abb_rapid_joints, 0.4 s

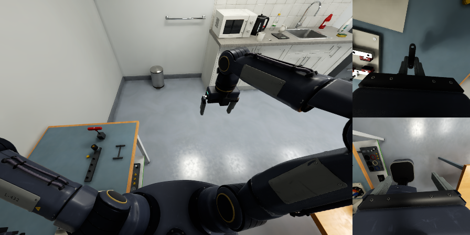R joints -4 7 13 97 -21 83 20, 394 -206 371, 0 0 -100, 0 -100 0, 110. L joints 56 46 -62 92 58 53 55, 22 650 60, 0 0 -100, -17 99 0, 15. Torso joints 588. Base. Camera 47 -4 776, 62 -5 -78, -8 -100 0
T_ROB_R: MoveAbsJ [-3.6,7.3,12.7,96.8,-21.0,82.5,20.3], vmax, fine, tool0;
T_ROB_R: g_MoveTo 110.0;
T_ROB_L: MoveAbsJ [56.0,45.6,-61.6,92.4,57.7,52.8,55.2], vmax, fine, tool0;
T_ROB_L: g_MoveTo 15.2;
Set_torso [587.8];
Set_base [0.0,0.0,0.0];

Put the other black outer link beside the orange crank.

T_ROB_R: MoveAbsJ [-3.6,7.3,12.7,96.5,-21.0,82.8,20.2], vmax, fine, tool0;
T_ROB_L: MoveAbsJ [32.9,40.9,-70.8,113.6,62.5,44.5,81.9], vmax, fine, tool0;
T_ROB_L: g_MoveTo 0.2;
Set_torso [586.3];
